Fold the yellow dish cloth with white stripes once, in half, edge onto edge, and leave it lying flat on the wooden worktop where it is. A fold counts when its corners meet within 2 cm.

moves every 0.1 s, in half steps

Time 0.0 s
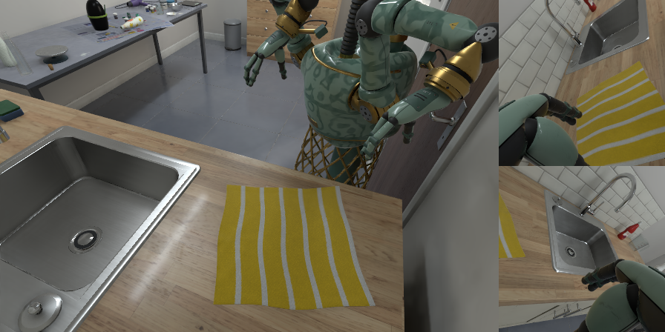C543 R515578418500600500408500461081t513490603i518589604m503590605e525541482 L567578348500600500592500539080t513510603i518411604m503411605e567538403

R502500504 L502500504t500499500i500501500m500501500
L501512506500508500500t500496501i500503501
L499532512500518500500t500482504i500512503m500507501
L499552516500530500500t500494501i500506501m500505500
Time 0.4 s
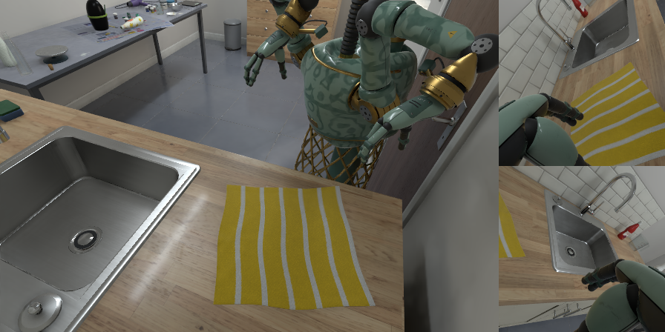C543 R515578418500600500408500461081t513490603i518589604m503590605e525541482 L567583350500600500595500530074t513502606i518418606m503414606e567538402

L497570521500540500500t500496500i500504500m500505500e488508473
L494578529500546500500i500500499m500504500e484512470
L492578536500546500500i500502499m500505500
L492566541500542500500t500493499i500503500
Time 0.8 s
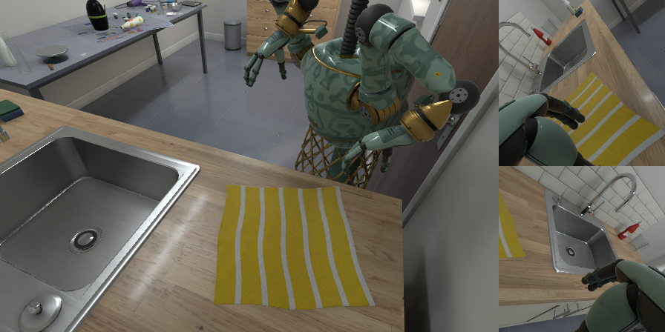C543 R514578417500600500408500461081t513490603i518589604m503590605e525541482 L565601356500600500600500496067t513501605i518421605m504420606e565539397

L491550544500538500500i500505500m500505500
L492534541500530500500t500492499i500512500m500511500
L493520534500522500500t500490500m500512500
L497510521500512500500t500489500i500511500m500512500
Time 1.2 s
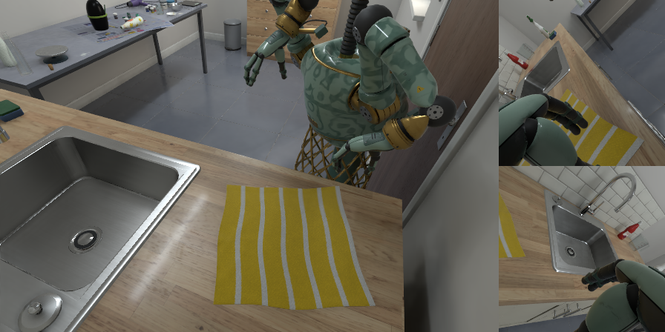C543 R515578418500600500408500461081t513490603i518589604m503590605e525541483 L563607364500600500597500476046t513491605i518432605m504431606e564539397

L500502509500504500500t500498500i500501500m500503500
L502500504t500488498i500508499m500504499
Lt500499500i500505500m500505500
Lt500497500
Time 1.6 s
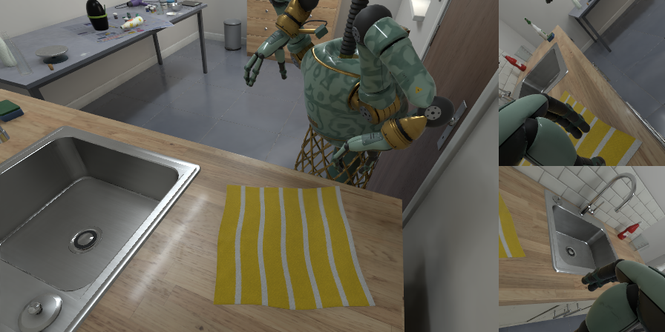C543 R515578418500600500408500461081t513490603i518589604m503590605e525541482 L563608364500600500597500475032t513483604i518439605m504437605e564539397

Lt500495500i500504500m500503500
L502498504t501479495i500513497m500506498
L502498505t500495499i500504499m500503499
Lt500504500i500497500m500500501
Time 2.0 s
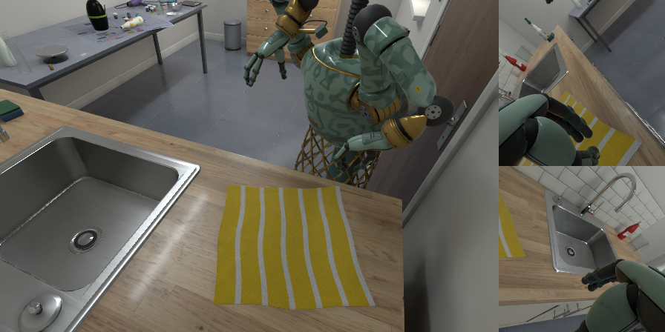C543 R515578418500600500408500461081t513490603i518589604m503590605e525541482 L564608364500600500597500475015t513472602i518447604m504442604e564539398

Lt499511502m500498501
hold
hold
R496500515 L498518501
